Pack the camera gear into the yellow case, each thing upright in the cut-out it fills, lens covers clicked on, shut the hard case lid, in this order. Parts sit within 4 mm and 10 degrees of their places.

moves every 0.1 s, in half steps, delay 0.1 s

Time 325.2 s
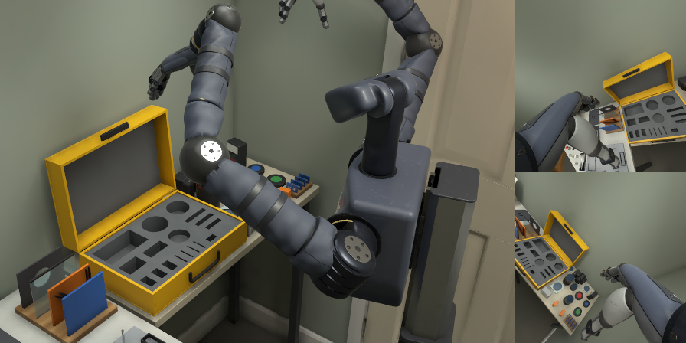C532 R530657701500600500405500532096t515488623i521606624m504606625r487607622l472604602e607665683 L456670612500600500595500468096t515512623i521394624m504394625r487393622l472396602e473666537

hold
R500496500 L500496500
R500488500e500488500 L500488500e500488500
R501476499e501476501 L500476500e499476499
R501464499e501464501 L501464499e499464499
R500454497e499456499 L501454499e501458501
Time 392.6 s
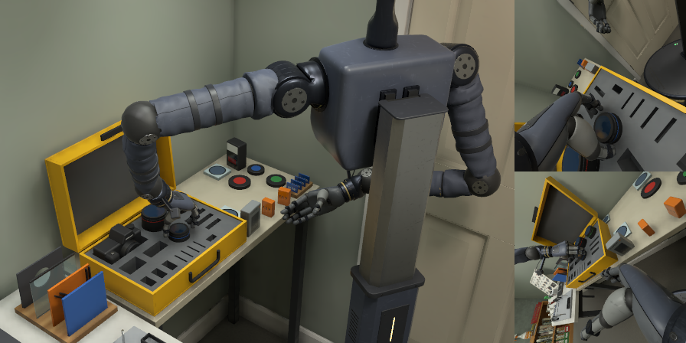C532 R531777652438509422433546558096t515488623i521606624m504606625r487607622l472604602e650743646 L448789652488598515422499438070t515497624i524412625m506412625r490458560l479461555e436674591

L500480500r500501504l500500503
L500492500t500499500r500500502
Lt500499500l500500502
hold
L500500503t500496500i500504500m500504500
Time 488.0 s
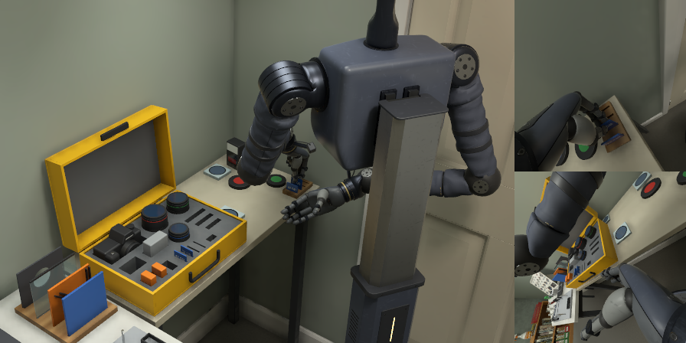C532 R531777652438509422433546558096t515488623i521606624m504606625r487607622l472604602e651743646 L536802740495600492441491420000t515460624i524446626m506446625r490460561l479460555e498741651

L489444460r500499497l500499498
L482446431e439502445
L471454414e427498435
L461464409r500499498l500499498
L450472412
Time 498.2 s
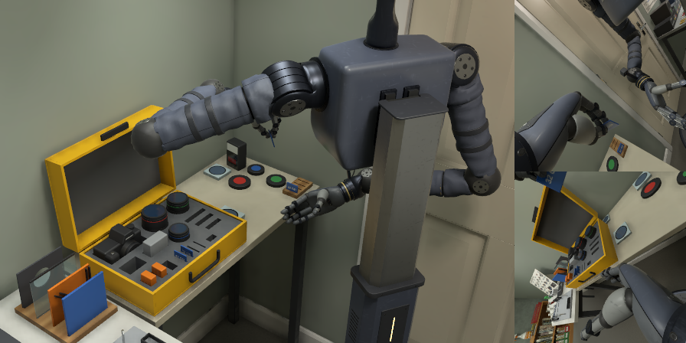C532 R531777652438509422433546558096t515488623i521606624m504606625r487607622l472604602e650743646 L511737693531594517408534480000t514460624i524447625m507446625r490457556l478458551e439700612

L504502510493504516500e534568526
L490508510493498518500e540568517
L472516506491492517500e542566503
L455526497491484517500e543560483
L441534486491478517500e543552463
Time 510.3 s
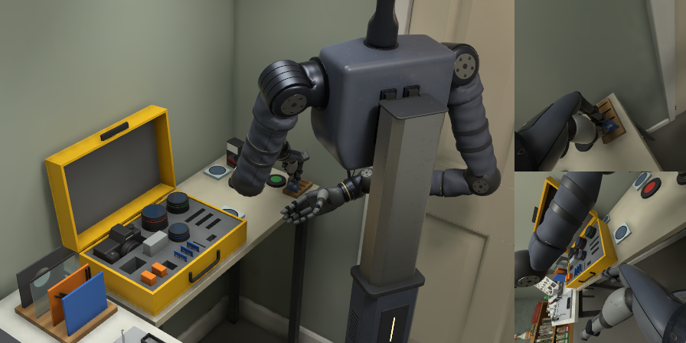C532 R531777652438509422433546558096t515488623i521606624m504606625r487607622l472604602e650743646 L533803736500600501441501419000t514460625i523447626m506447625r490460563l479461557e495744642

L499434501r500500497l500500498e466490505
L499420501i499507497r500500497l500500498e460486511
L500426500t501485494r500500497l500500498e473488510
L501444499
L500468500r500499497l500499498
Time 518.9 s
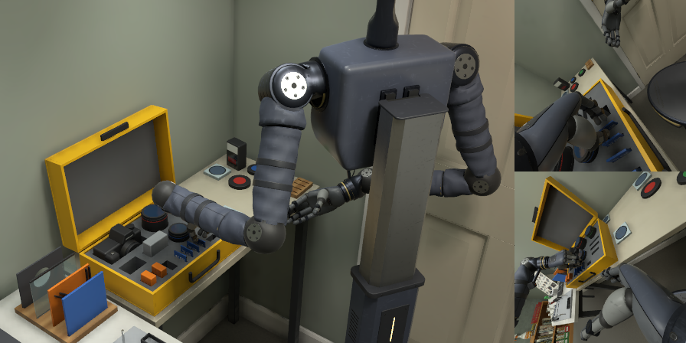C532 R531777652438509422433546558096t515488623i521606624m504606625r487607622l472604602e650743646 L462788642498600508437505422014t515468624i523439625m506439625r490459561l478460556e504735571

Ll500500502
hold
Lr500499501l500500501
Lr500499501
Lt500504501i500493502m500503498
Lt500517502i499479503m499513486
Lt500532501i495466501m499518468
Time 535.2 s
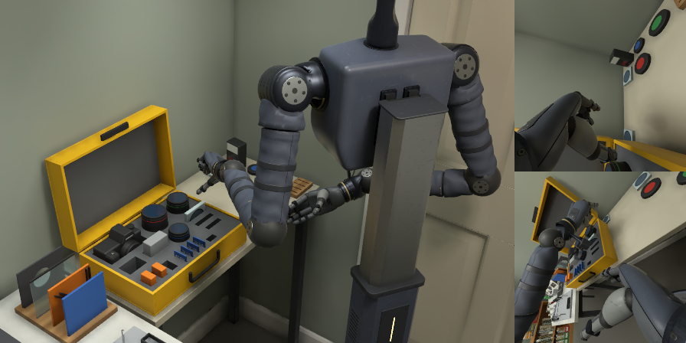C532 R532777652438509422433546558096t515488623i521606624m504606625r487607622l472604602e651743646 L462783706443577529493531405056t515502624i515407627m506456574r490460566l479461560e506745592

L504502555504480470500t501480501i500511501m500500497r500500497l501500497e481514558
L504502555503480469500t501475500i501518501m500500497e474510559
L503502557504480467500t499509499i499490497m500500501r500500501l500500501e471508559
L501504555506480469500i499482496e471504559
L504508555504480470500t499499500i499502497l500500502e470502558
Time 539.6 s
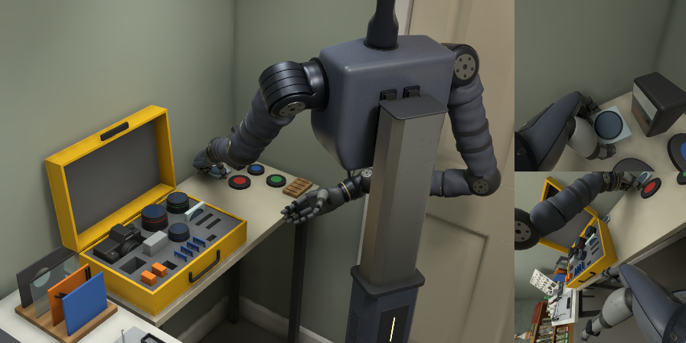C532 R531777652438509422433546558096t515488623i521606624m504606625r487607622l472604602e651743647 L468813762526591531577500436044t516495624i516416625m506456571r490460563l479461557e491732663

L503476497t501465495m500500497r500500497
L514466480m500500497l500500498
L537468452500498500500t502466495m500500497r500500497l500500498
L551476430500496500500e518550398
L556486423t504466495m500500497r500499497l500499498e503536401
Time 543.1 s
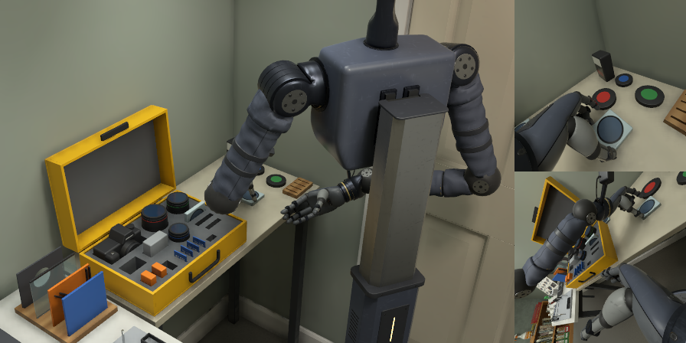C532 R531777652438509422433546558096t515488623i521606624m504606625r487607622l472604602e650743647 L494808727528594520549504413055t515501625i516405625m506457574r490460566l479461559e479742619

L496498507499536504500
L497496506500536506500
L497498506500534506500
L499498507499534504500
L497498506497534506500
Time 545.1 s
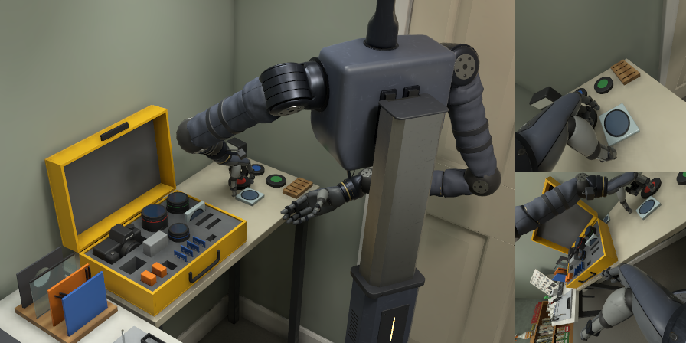C532 R531777652438509422433546558096t515488623i521606624m504606625r487607622l472604602e651743647 L492808731514598490441500419055t515501625i516405625m506457574r490460566l479461559e460718653

hold
L503504500t500501500i499499500
L503508500500502500500
L503510500
L501510501499502499500t500501500
L501516501
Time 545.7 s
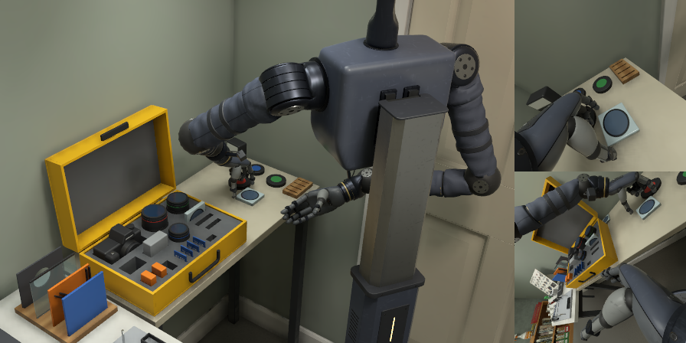C532 R531777652438509422433546558096t515488623i521606624m504606625r487607622l472604602e651743647 L492809732514598490440500420056t515502625i515404625m506457574r490460566l479461559e461719653

L500522503
L501520501
L500512500
hold
hold
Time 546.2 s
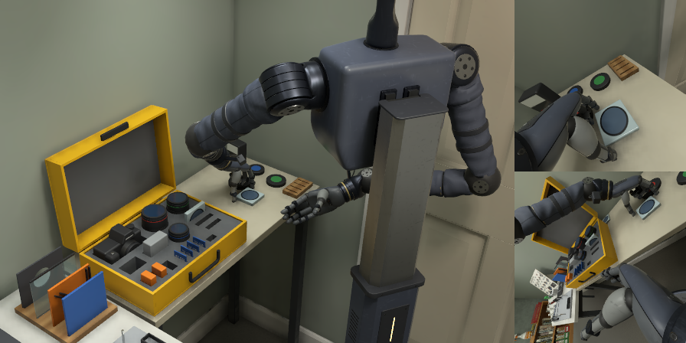C532 R531777652438509422433546558096t515488623i521606624m504606625r487607622l472604602e651743647 L492813732515598489440500420057t515503624i515404625m506457574r490460566l479461559e465722655

hold
Lt500492500i500508500
L501498499t500489500i500512500
Lt500489500i500511500
Lt500489500i500511500
Lt501491500i501510500m500500499r500500499l500500499
Lt501479499i502522498m500500497r500500497l500500497
Lt502468496i503532495
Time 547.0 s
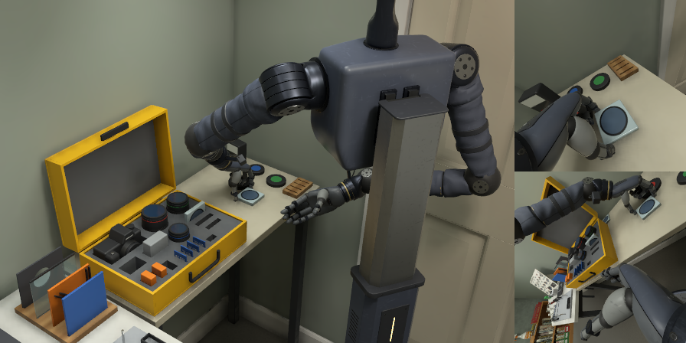C532 R531777652438509422433546558096t515488623i521606624m504606625r487607622l472604602e651743647 L492813732514598489440500420044t515495624i514414625m506457574r490460566l479461559e464721655

Li503531495m500500497r500500497l501499497
Lt502466495i503532494m500500497r500500497l501499498
Lm500500497l501499498
Lm500500497r500500497l500500498
hold
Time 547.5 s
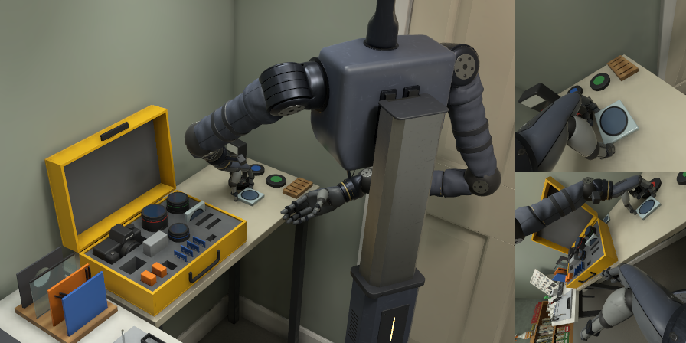C532 R531777652438509422433546558096t515488623i521606624m504606625r487607622l472604602e651743647 L493813732514598489440500420043t515494625i514415625m506457569r490460561l479460555e464721655

L499488499501500501500m500500497r500499497l500500498
L499468499503500506500
L496446493507500513500m500500497l500499498
L494430480515500521500m500499498r499499499e425430473
L493432470520500526500e427418474
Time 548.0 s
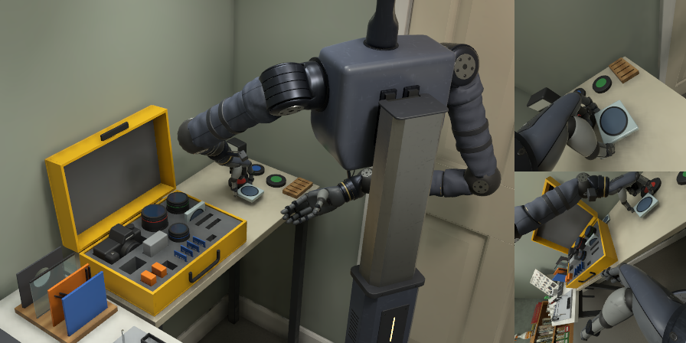C532 R531777652438509422433546558096t515488623i521606624m504606625r487607622l472604602e651743647 L492805731507600493440499420043t515494625i514415625m506457565r490459557l479459552e454712651

L495446466518500524500e446436474
L497458466517500520500m500499499r500499499e466476455
L495460463518500524500
L488462456520500528500
L482462453524500530500
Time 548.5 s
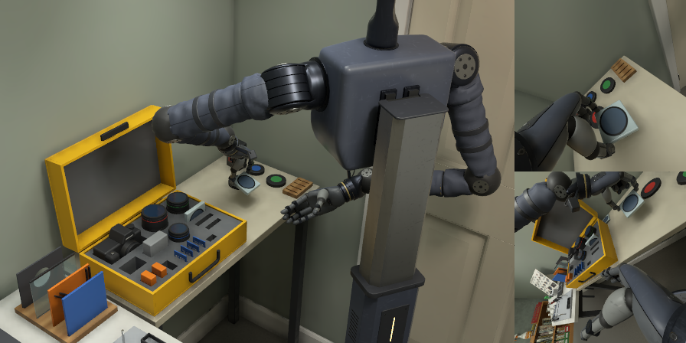C532 R531777652438509422433546558096t515488623i521606624m504606625r487607622l472604602e651743647 L489792722484598511440499420044t515494625i514415625m506455563r490458556l478459551e444706636

L480466452525500531500
L482472450524500533500
L480476449522498531500
L480478446522498531500
L478480443522500531500
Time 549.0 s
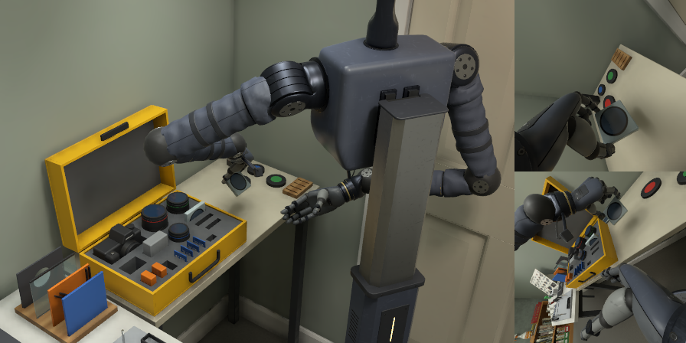C532 R531777652438509422433546558096t515488623i521606624m504606625r487607622l472604602e651743647 L483783709458585531441500420044t515494625i514415625m506455563r490458556l478459551e443709616

L476484442524500533500
L478488440522500534500
L478492438521500533500
L475494438522500531500
L473498436524500533500t500466495i504533494r500499499
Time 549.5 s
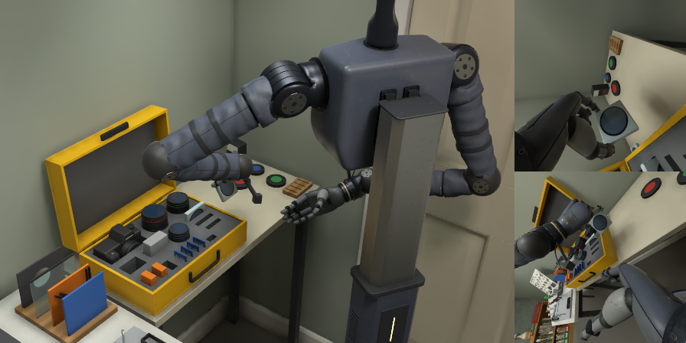C532 R531777652438509422433546558096t515488623i521606624m504606625r487607622l472604602e651743647 L476778694436562546441499419044t515494625i514415625m506455563r490458556l478459551e444707599

L473502436524500533500e506494469
L472506435522500531500
L472510435522500531500
L476512442520500528500t503467495
L482514453515500524500
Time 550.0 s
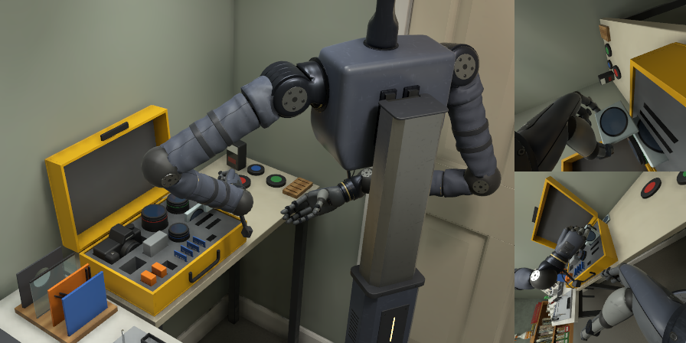C532 R531777652438509422433546558096t515488623i521606624m504606625r487607622l472604602e651743647 L468778677423531556441500419044t513493624i515415625m506455563r490457556l478459551e446706592

L487516467511498517500
L492516480507498510500
L496512490t504466495
L499506499501500501500
L500504500
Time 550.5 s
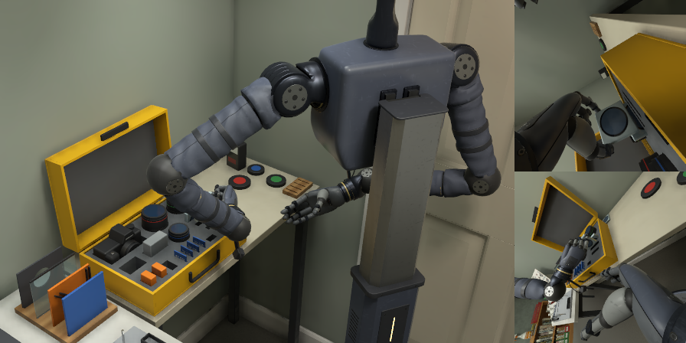C532 R531777652438509422433546558096t515488623i521606624m504606625r487607622l472604602e651743647 L465781670421518558441500419044t513493625i515415625m506455563r490457556l478459551e448709591

hold
hold
hold
L501500501497500500500
L501502501496500499500
L501506501
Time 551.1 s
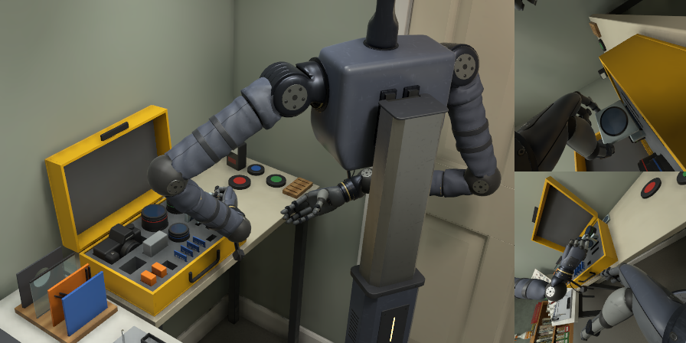C532 R531777652438509422433546558096t515488623i521606624m504606625r487607622l472604602e651743647 L465781670421518558441500419044t514494625i515415625m506455563r490457556l478459551e449709591

L500510500
L500512500
L500510500
L501510501
L500512500
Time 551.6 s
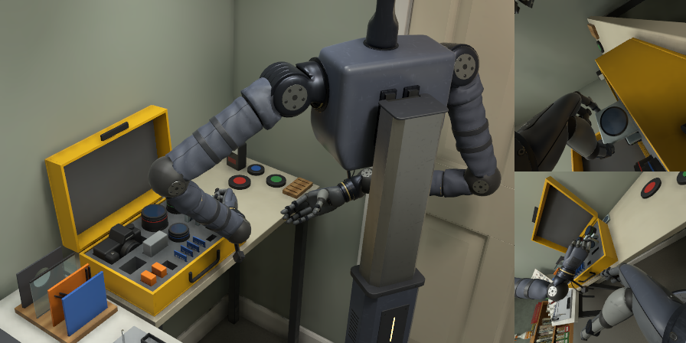C532 R531777652438509422433546558096t515488623i521606624m504606625r487607622l472604602e651743647 L465784670421519558441499419044t514494625i515415625m506455563r490457556l478459551e450711591

L501512499
L501512499
L500512500
L500510500
L500510500
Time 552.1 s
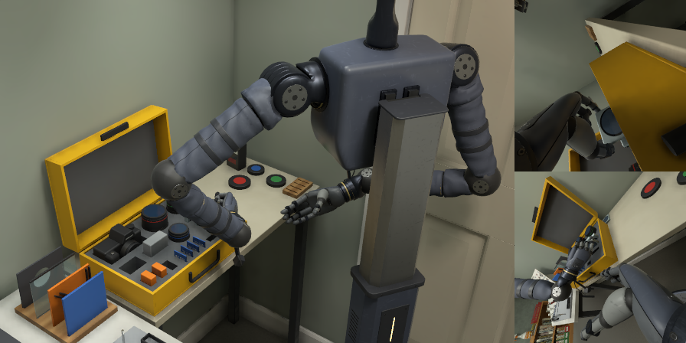C532 R531777652438509422433546558096t515488623i521606624m504606625r487607622l472604602e651743647 L466787670421519558441499419044t514494625i515415625m506455563r490457556l478459551e451713592

L500512500t504466495
L501512501
L500510500
L500512500
L500512500
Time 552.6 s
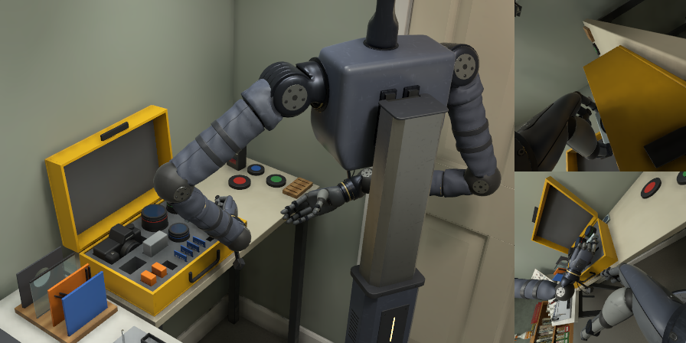C532 R531777652438509422433546558096t515488623i521606624m504606625r487607622l472604602e651743647 L465790670421519558441499419044t516494625i515415625m506455563r490457556l478459551e452715592

L500512500
L500510500
L501510499
L501508499
L500506500
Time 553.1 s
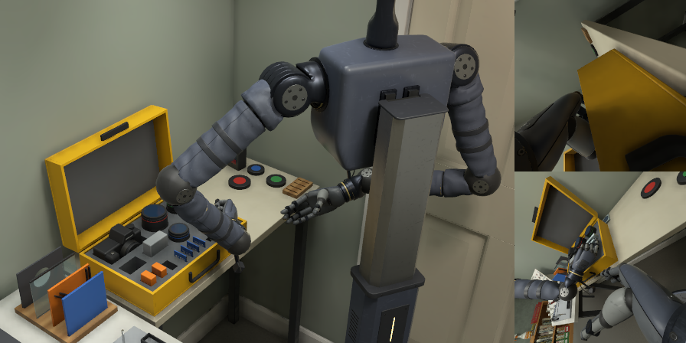C532 R531777652438509422433546558096t515488623i521606624m504606625r487607622l472604602e651743647 L466793671421519558441499419044t515494625i515415625m506455563r490457556l478459551e453717592

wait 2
L500502500t503473497i503526496
L500500500t501490500i501510500
Lt500501500i500499500
L500498500t500502500i500498500
Lt500503500i500497500
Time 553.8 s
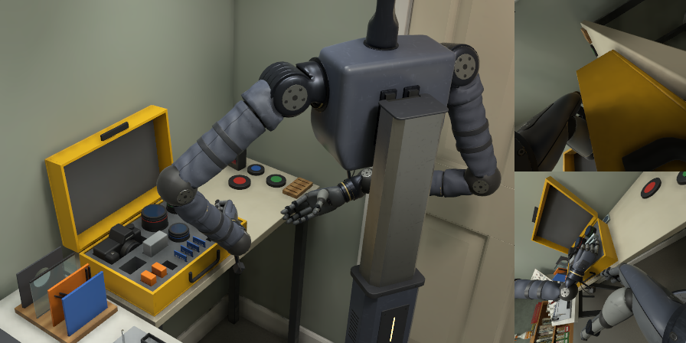C532 R531777652438509422433546558096t515488623i521606624m504606625r487607622l472604602e651743647 L466793671421519558441499419047t514496624i514413625m506455563r490457556l478459551e453717592

L500496500t500503500i500497500
L500486500t500506500i500493500m500501505r500501502l500501503
L500476500t501503500m500502507r500502506
L500470500i501497500m500502508r500501505l501503504
L500470500m500500506r500501503l501501505
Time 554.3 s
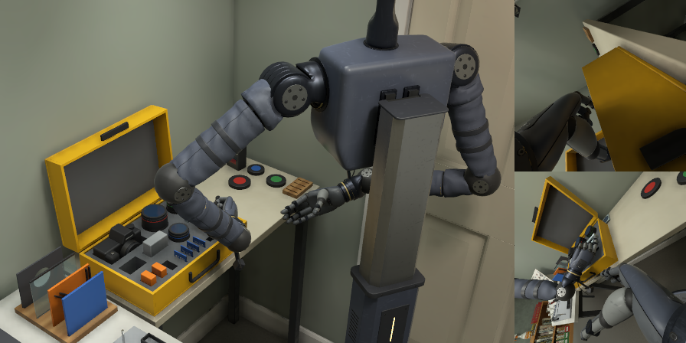C532 R531777652438509422433546558096t515488623i521606624m504606625r487607622l472604602e651743647 L466790671421519558441499419055t514501625i514406625m506457569r490459560l478460554e452715592

L500480500r500502504
L500492500m500499502
Lr500501503l500500502
Lm500500501
L499498501t500497500i500504500r500499502
L497486508500496497500t500496500i500505500
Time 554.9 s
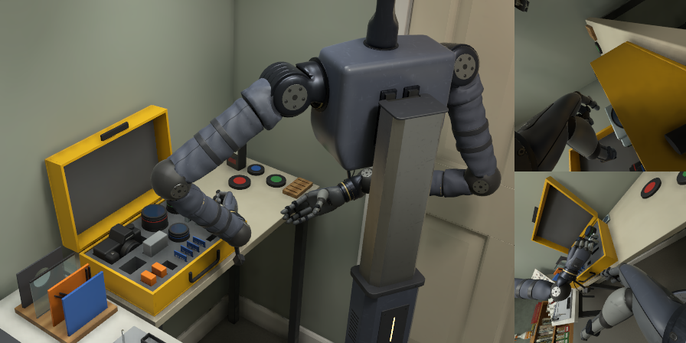C532 R531777652438509422433546558096t515488623i521606624m504606625r487607622l472604602e651743647 L466786670421519558441499419054t514500625i515406625m506456574r490461565l479461559e450712591

L493476521501488493500t500496500i500505500
L487474535501478487500t500496500i500504500
L483478548502472482500t501500500i500501500
L480482554502470479500t500493500i500507500m500500499r500500499l500500499e503516523
L480488554502468479500t500498500i500501500m500500501r499500500l501500500e506522528
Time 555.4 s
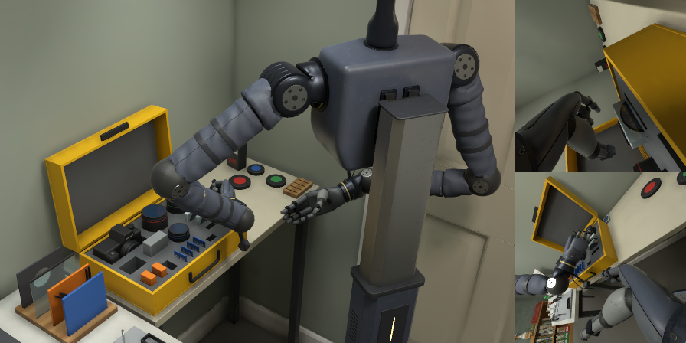C532 R531777652438509422433546558096t515488623i521606624m504606625r487607622l472604602e651743647 L462781678415528544456506410046t515496625i515413625m506456574r490460566l479461559e450714594

L480492551500468480500t500495500i500506500m500500499r500500499
L480494551500468480500t500501500i500497500m500500501r500500501l500500501
L480496551503468480500
L480500551503468480500
L479502549502468479500
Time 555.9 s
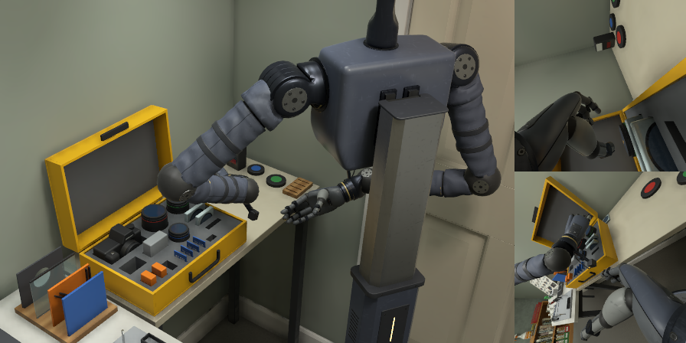C532 R531777652438509422433546558096t515488623i521606624m504606625r487607622l472604602e651743647 L457780690412543520483512402042t515492625i515414626m506456574r490460566l479461560e453720600

L479502549502468479500
L479504549502470482500
L479508549502470482500
L479510549502468479500e522524557
L479512549502468479500e522520560
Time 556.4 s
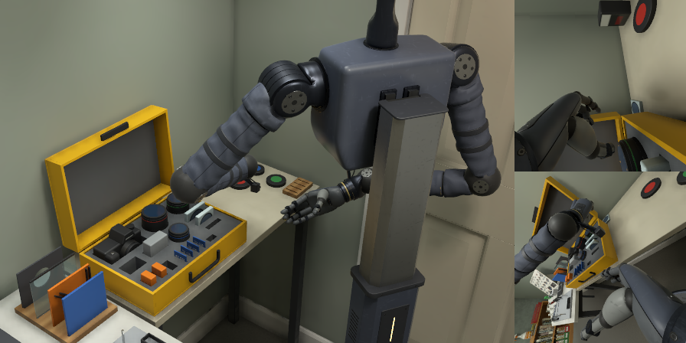C532 R531777652438509422433546558096t515488623i521606624m504606625r487607622l472604602e651743647 L451783704420560494518513402043t515493625i515413625m506456575r490460567l478461560e461730615

L477514551503468480500
L477518548503470480500
L476522547502470479500
L476526547500468480500
L476536547502468482500
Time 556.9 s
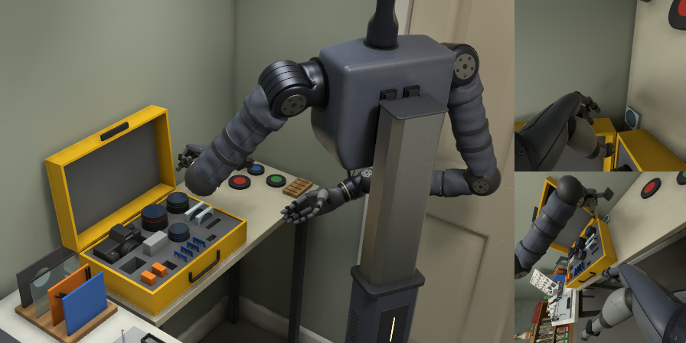C532 R531777652438509422433546558096t515488623i521606624m504606625r487607622l472604602e651743647 L445788716439574473548508413043t515493625i515413625m506456575r490460567l478461560e469734633

L476544544503470480500
L479550535503476483500
L486550525503482489500
L493542513501490493500
L497530506
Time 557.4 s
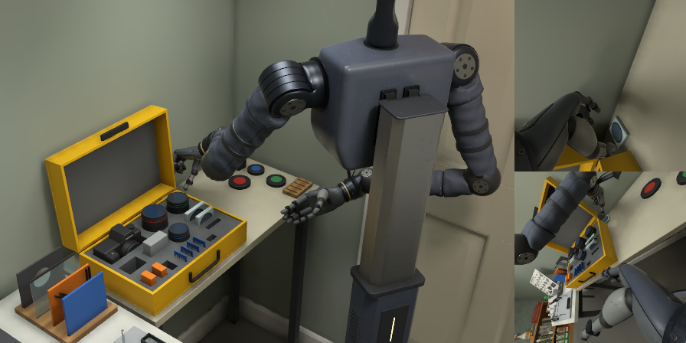C532 R531777652438509422433546558096t515488623i521606624m504606625r487607622l472604602e651743647 L440801725458582462567501426043t515493625i515413625m506456575r490460567l478461560e478734649

L497516500
L500504500
hold
hold
L499502499501498501500
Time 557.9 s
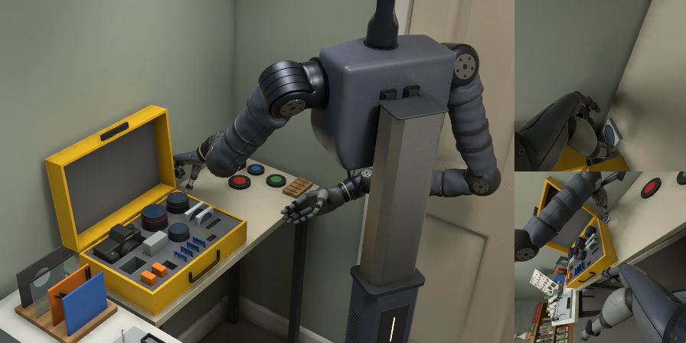C532 R531777652438509422433546558096t515488623i521606624m504606625r487607622l472604602e651743647 L440804725458582462568500426043t515493625i515413625m506456575r490460567l478461560e478734650

L496504499
L496508499499498501500
L494510497
L492514494
L490518490
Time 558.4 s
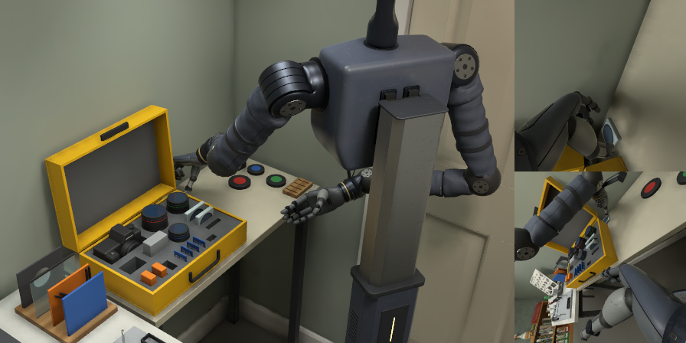C532 R531777652438509422433546558096t515488623i521606624m504606625r487607622l472604602e651743647 L439806725458582461569501427043t515493625i515413625m506456575r490460567l478461560e479734651

L489520489
L489522489
L490522490
L492520491
L493514493
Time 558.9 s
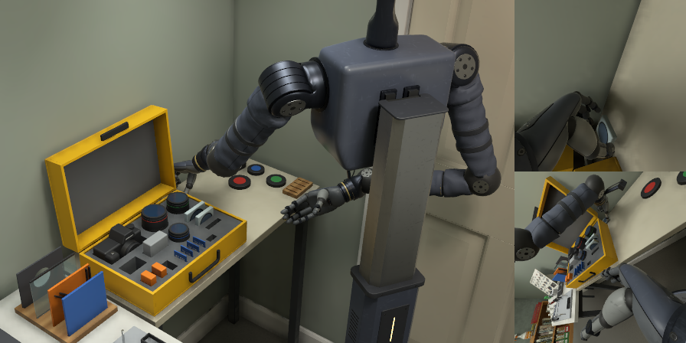C532 R531777652438509422433546558096t515488623i521606624m504606625r487607622l472604602e651743647 L436812722458582461569501427043t515493625i515413625m506456575r490460567l478461560e480734651

L494508497
hold
L500500500
hold
hold
Lt500497500i500504500
